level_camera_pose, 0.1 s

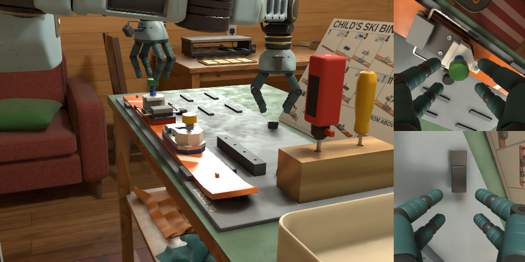R 183 245 974, 0 100 0, 99 0 -12, 38, tips 19 -27 131, 19 27 131, -19 27 131, -19 -27 131. L -115 190 1098, 0 100 0, -79 0 61, 43, tips 18 30 131, 19 -30 131, -19 -29 131, -19 29 131. Base. Camera 1140, 0 30 95, 100 0 0
R546561493500600500599500488038t500500500i500500500m500500500r500500500 L471547524500600500421500561043t500500500i500500500m500500500r500500500 B500500500

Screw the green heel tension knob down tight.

Rr500501500 L470546526500600500402500522042t500499500
